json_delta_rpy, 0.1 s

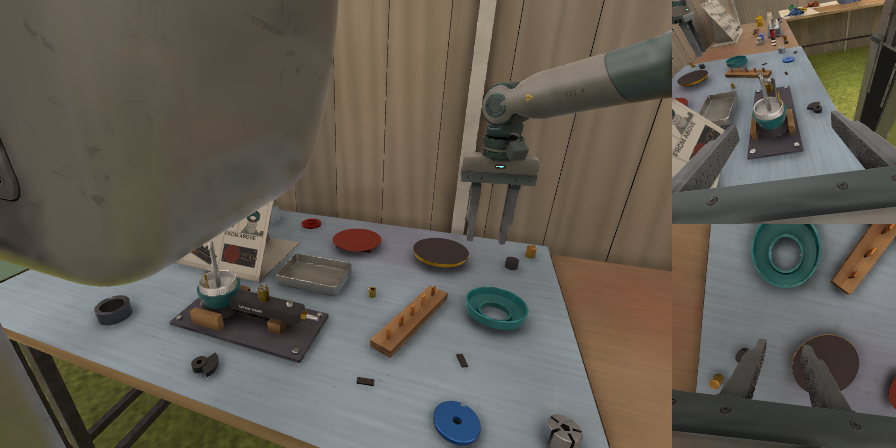R 613 -255 97, 0 0 -100, -11 99 0, 49. L 272 307 129, 0 -91 -41, -100 0 0, 128. Base. Camera -105 -228 431, 83 36 -42, 38 -92 -2

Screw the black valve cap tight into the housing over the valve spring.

{"right": {"position": {"x": 11.7, "y": -13.1, "z": -8.0}, "rotation": {"roll": 0.3, "pitch": 0.0, "yaw": -3.1}}}
